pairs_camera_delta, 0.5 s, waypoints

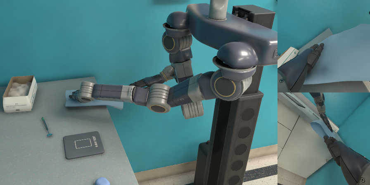R 33 27 1563, -36 86 35, -90 -22 -39, 29, tips 55 104 75, 26 143 97, 4 154 102, -18 145 98, -39 121 88. L -254 76 1440, -7 75 66, 40 62 -67, 30, tips 56 -104 74, 27 -143 96, 4 -155 100, -18 -145 97, -39 -121 88. Camera 1584, 1 -89 -46

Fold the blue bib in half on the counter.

R: position x=-2 y=+41 z=+23 rotation rx=-0.4 ry=-0.2 rz=+0.6 grip=-1 thumb thumb_x=+1 thumb_y=+0 thumb_z=+0 index index_x=+0 index_y=+1 index_z=-1 middle middle_x=+0 middle_y=+0 middle_z=+0 ring ring_x=+0 ring_y=+0 ring_z=+0 little little_x=+0 little_y=+2 little_z=-3 | L: position x=+0 y=+2 z=+1 rotation rx=-0.6 ry=+0.2 rz=-0.4 grip=-2 thumb thumb_x=+0 thumb_y=+0 thumb_z=+0 middle middle_x=-1 middle_y=+5 middle_z=+6 ring ring_x=+0 ring_y=+1 ring_z=+1 little little_x=+0 little_y=-2 little_z=-3
